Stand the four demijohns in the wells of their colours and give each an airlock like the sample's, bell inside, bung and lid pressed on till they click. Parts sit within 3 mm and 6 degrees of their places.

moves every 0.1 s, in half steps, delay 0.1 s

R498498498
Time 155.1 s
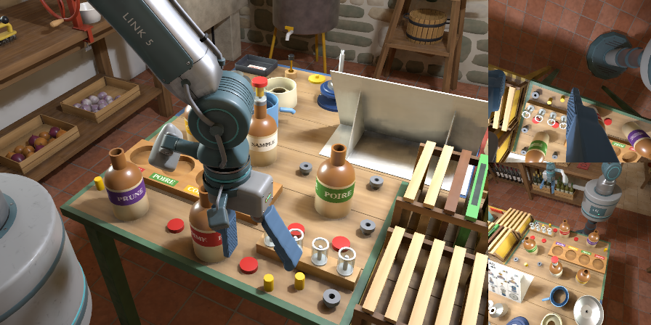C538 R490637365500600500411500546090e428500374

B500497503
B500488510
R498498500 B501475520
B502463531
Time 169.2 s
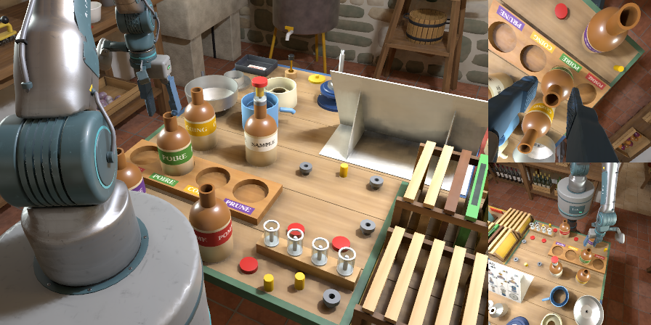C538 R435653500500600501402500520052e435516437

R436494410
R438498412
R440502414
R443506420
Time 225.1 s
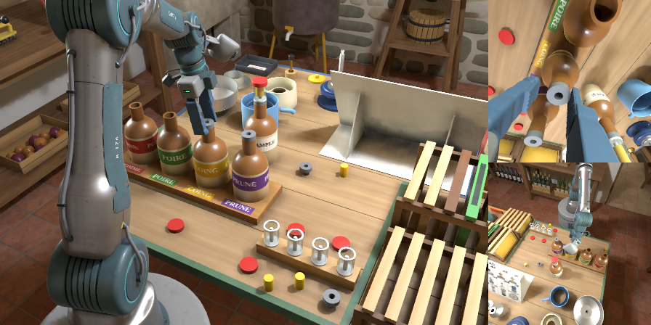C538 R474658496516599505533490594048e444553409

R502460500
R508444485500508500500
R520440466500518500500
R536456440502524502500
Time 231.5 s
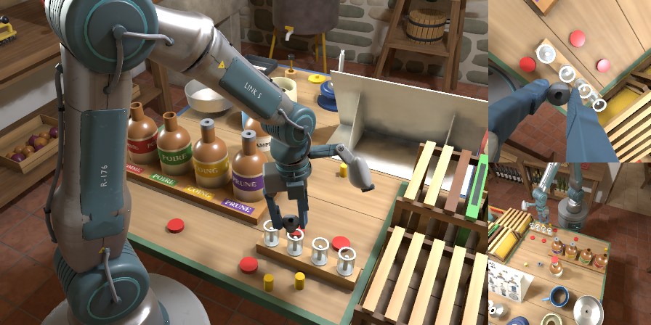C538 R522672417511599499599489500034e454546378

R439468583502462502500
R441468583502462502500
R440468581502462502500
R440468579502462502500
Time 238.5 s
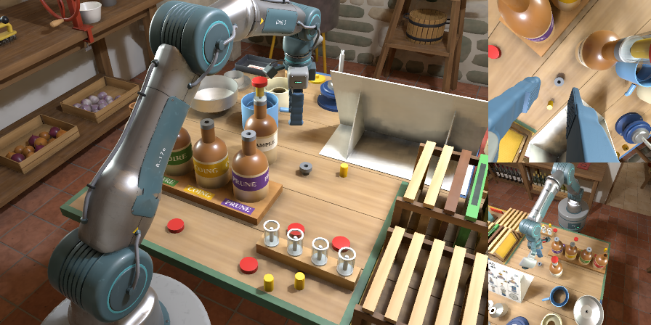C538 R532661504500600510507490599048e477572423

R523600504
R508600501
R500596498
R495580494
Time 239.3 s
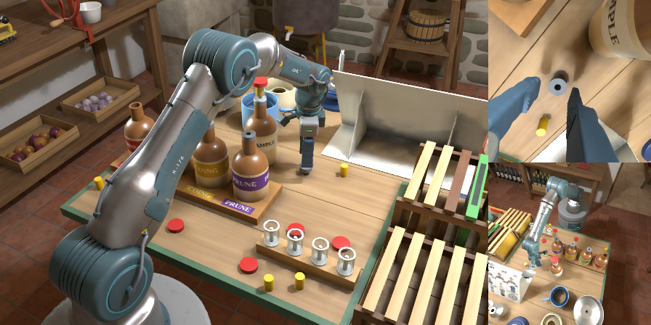C538 R539695505500599510507490599048e486587431

hold
hold
hold
R496496500
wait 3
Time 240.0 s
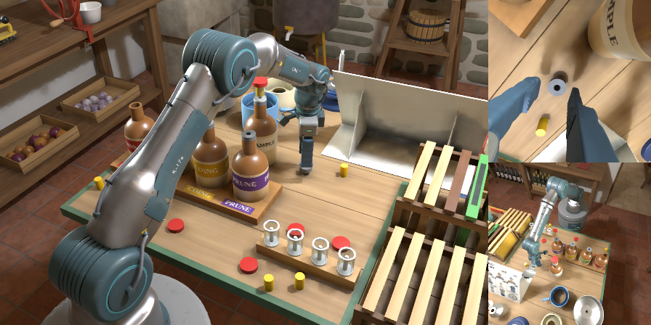C538 R538695505501599510507490599048e486587431

R500510498
R502522498
R504532498
R502532498
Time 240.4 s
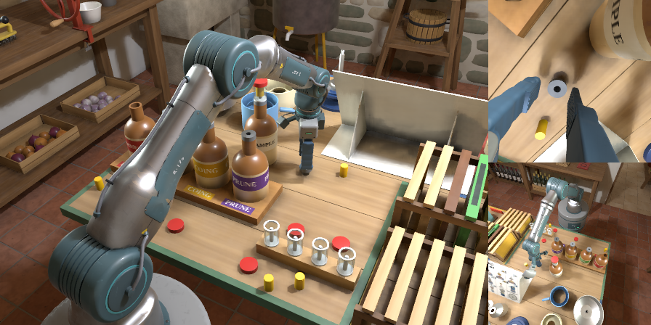C538 R538698505500599510507490599048e486588432

R500528498
R498516498500502498480
R498506496
R497500494
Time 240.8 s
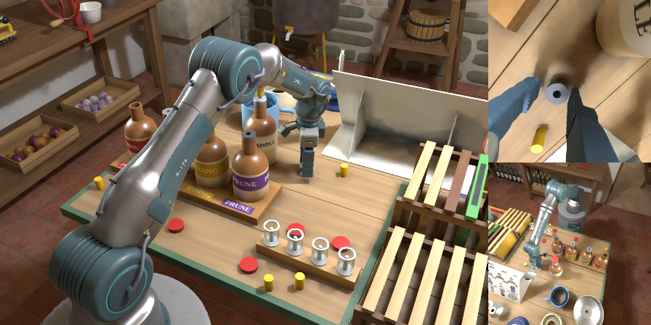C538 R539704505500599510507490599048e488591433

R497498494
hold
hold
R498498498500500500490
hold
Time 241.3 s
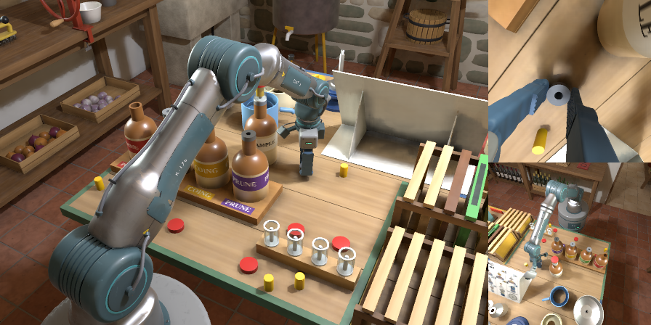C538 R539704505501599510508490599035e488591433

R498494498
R498480498
R498462498
R498448498
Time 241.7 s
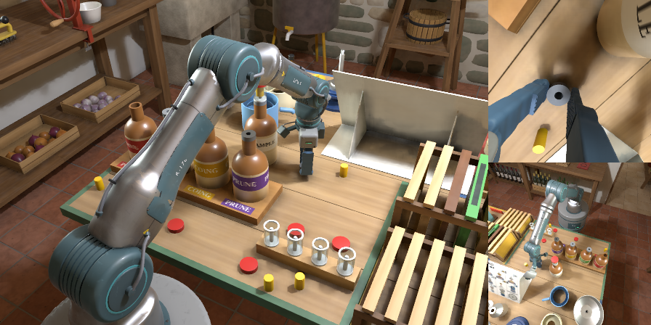C538 R539703505501599510508490599035e487590433

R498448498
R498466498
R498486498
hold
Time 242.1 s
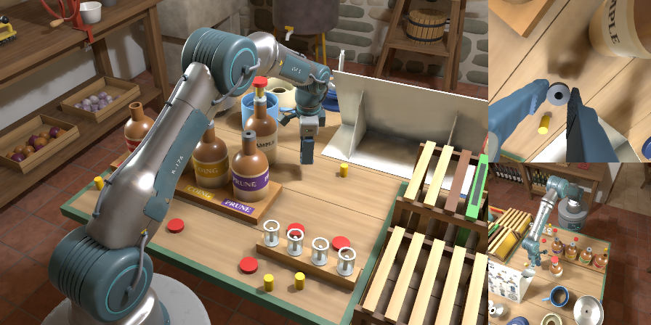C538 R539694504501599510508490599035e486586430

hold
R498478498
R496454498
R490426499
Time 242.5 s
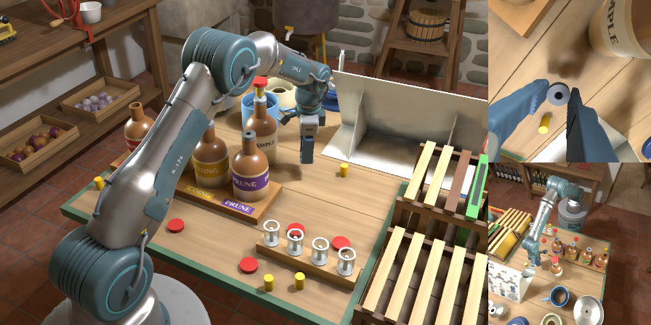C538 R539692504501599510508490599035e485585430

R482408498
R466400498
R449404497
R430416500
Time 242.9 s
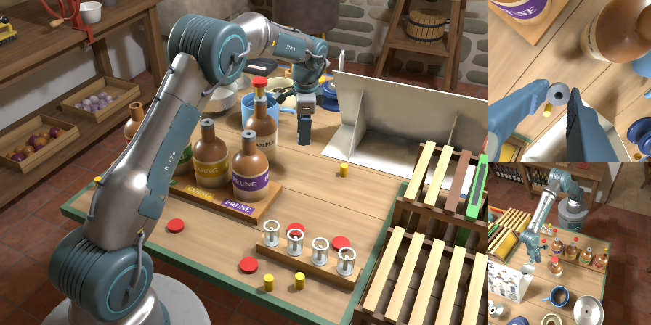C538 R536677504502599511508489599035e480577426

R415430497
R405446498
R397458497
R393466497
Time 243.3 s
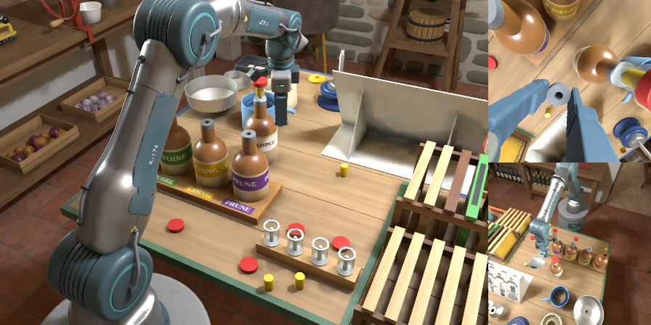C538 R521661504502599511508489599035e469566420

R393470497500498502500
R394472501
R392474508
R393474512
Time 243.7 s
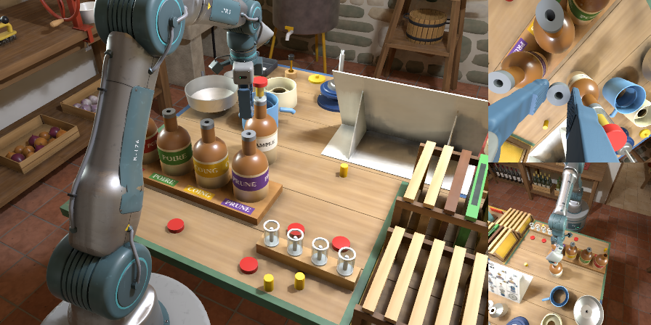C538 R498654504502599511507489599035e457559415

R393472516
R396470521
R396472525
R399474529
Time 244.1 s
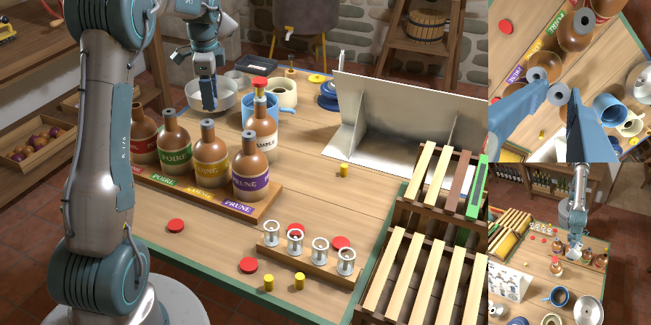C538 R472648508502599511507489599035e448556413

R399472535
R399472537
R402474539
R402480541
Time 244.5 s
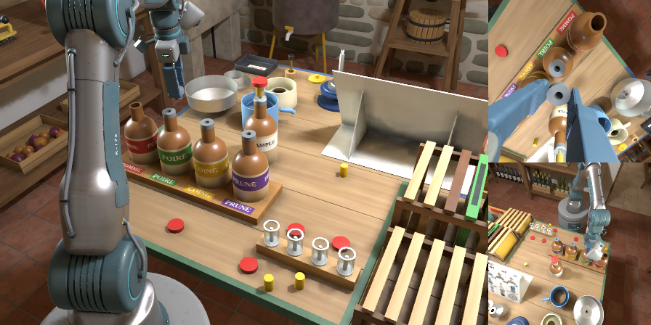C538 R450642516502599510507490599035e440557416

R402488541
R408506538
R421522533
R450534519
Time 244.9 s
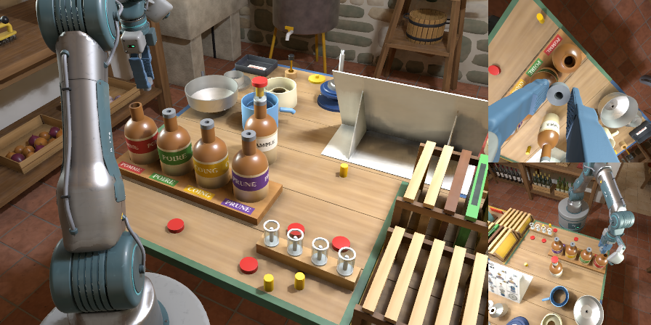C538 R429640525502599510507490599035e432562424

R477536509
R494522501
hold
hold
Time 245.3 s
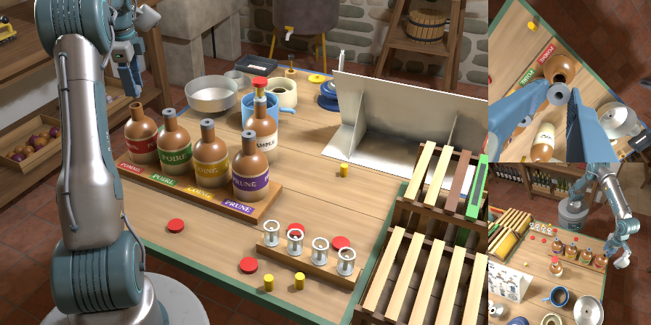C538 R421648528501599510507490599035e429565428

hold
hold
R504498498
R506498497
hold
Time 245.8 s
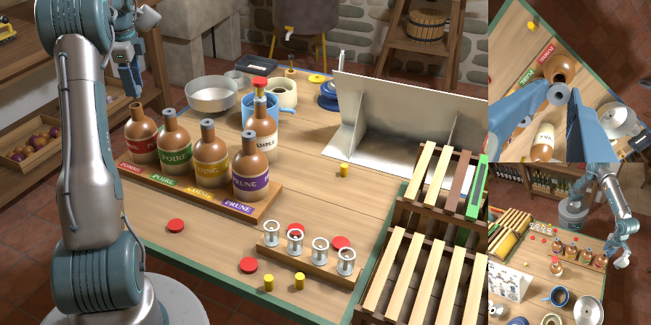C538 R422647528501599511507489599035e429565428

hold
hold
R494510497
R489522495
R489526495
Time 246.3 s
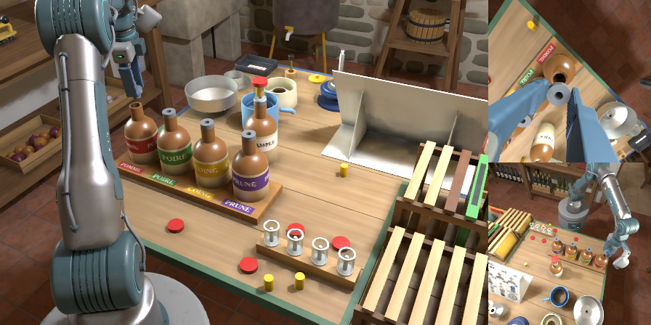C538 R422648528501599511507489599035e429565428

R494520497
R498518498
R500516498
R502516498
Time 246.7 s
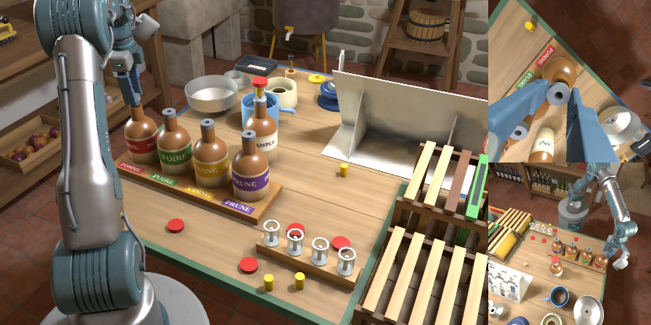C538 R420654528501599510507489599035e428566429

R502514498
R502516498
R502516498
hold
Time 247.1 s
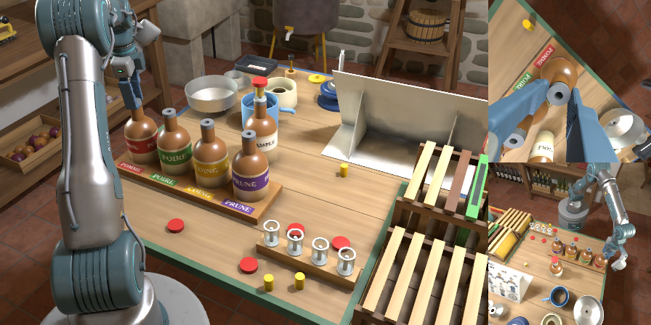C538 R420658528501599511507489599035e428567429

hold
R502502498
R502496498
R502494498
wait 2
R502496498
R502498498500500500515
R502500498500500500513
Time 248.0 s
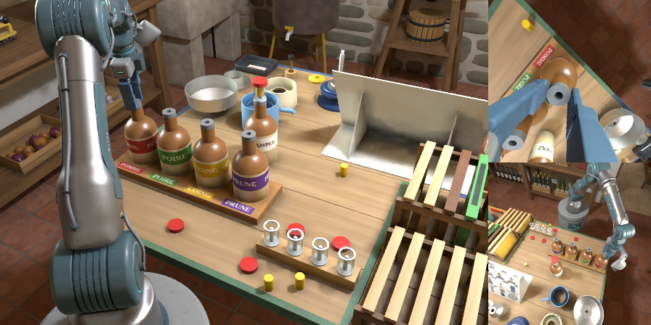C538 R420658528501599511507489599035e428567429

hold
R502498496
R502494496
R502476498
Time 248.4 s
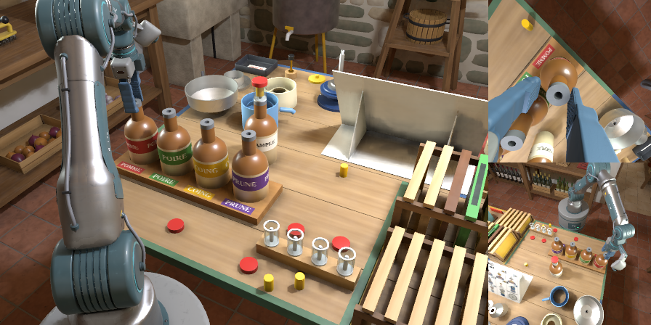C538 R420658528501599511507489599048e428567429

R504456498
R516440484498502500500
R533438466498504500500
R554454442498504500500
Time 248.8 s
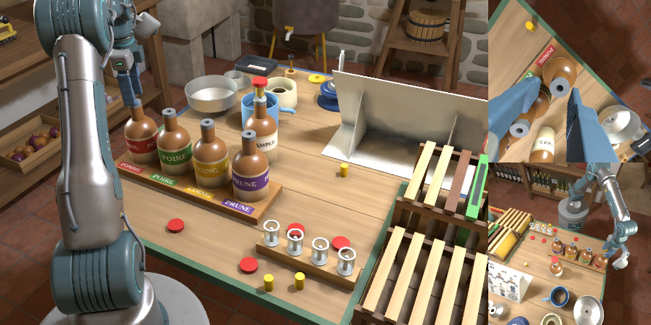C538 R421651527501599510508490599048e429565427

R570476422498504500500
R579494415498506500500
R580506417498506500500
R578512417496506500500
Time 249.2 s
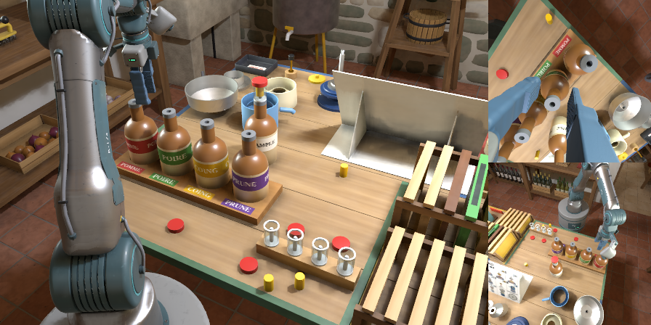C538 R433645514501600510511490599048e435556414

R578514417496506500500
R577514415496506498500
R577514415496506498500
R578514417496506498500
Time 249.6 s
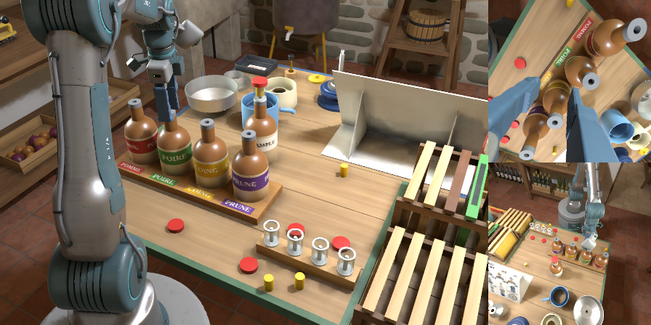C538 R452648494501600508516492598048e440550401

R578514417496506498500
R576514417496506500500
R575514415496506500500
R577514415496506498500
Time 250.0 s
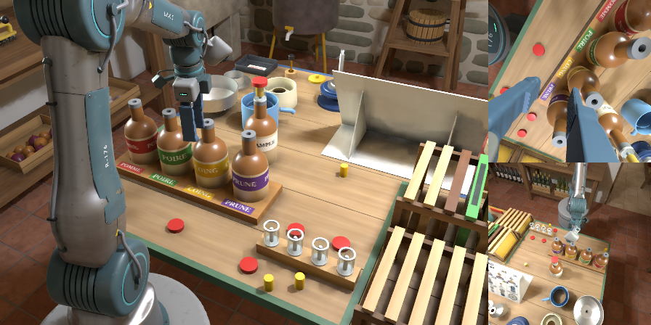C538 R469652477500600506520494598048e443547391

R578514417496508498500
R576514419496508498500
R576516417496506498500
R576518417496506498500
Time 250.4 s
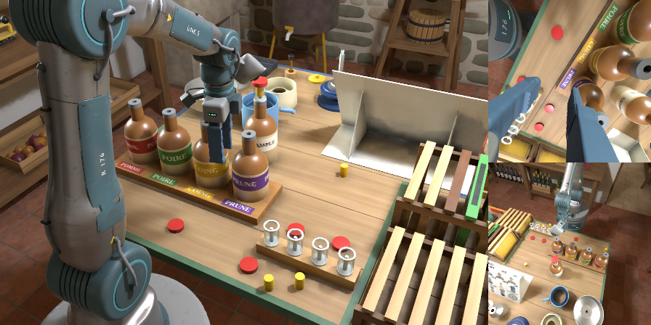C538 R486655459500600504526496597048e445545383

R576524419
R572536424498504498500
R567550428496506498500
R554568442496506498500
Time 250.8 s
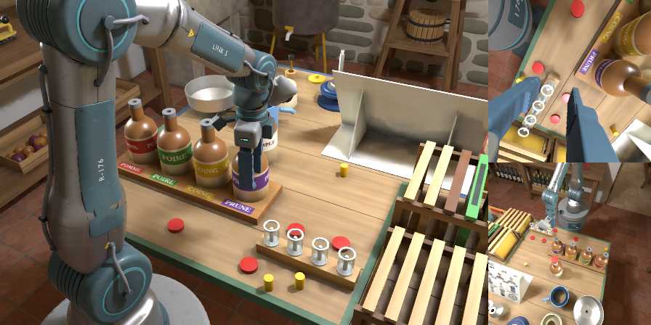C538 R502661442500600503529498596048e449545380

R540580458496506498500
R521572474
R507552489
R500526496
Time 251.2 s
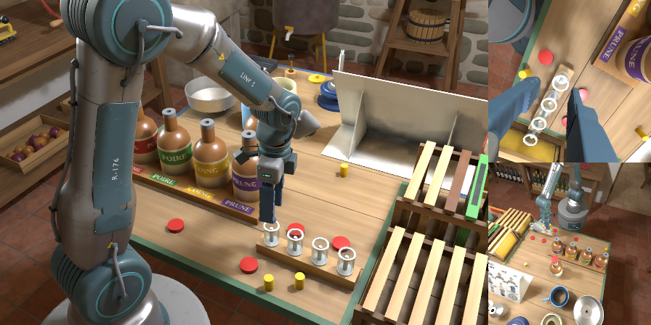C538 R511675433499600500533500594048e459548386

hold
R500498500
hold
hold
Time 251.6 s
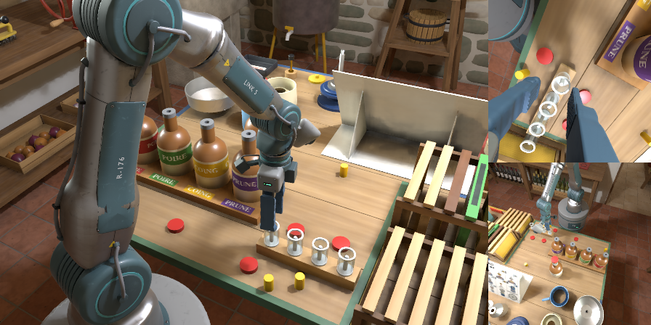C538 R512681432500600500533500595048e461549387

hold
R496498498
hold
R496496500
hold
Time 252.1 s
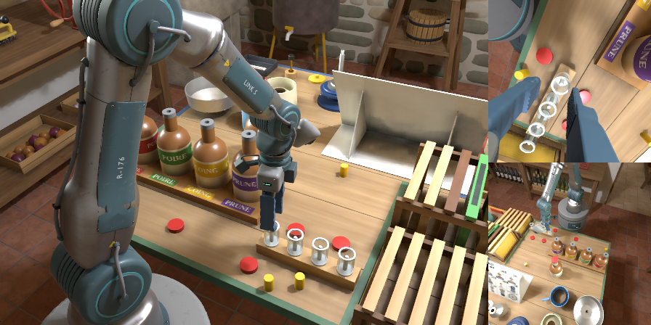C538 R511681432500600500533500595048e461549387

hold
hold
R498510498
R496524498
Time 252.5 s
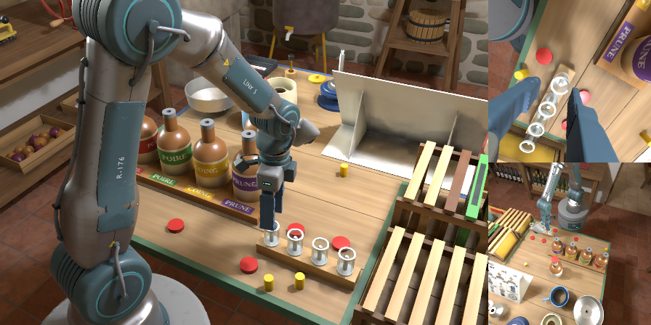C538 R511681432500600500533500595048e461549387

R496536498
R496542498500502500500
R496542498
R498536498
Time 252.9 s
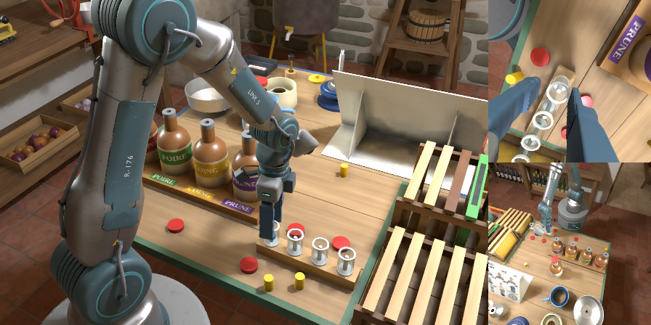C538 R511688432500600500533500594048e465551391

R498524498
R498514498500500500481
R498504496
R497500494
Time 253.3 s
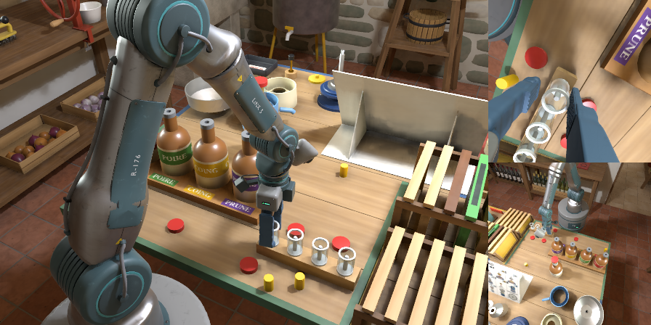C538 R511695432500600500533500594048e469553395

hold
hold
R498498498500500498490
hold
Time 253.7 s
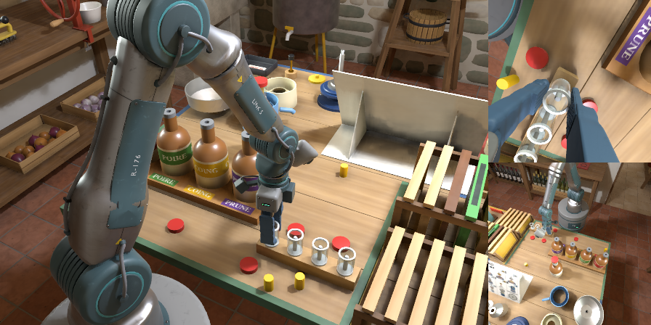C538 R511695432500600500534500594034e469553395

R498496498
R500486498
R498474498
R498462498
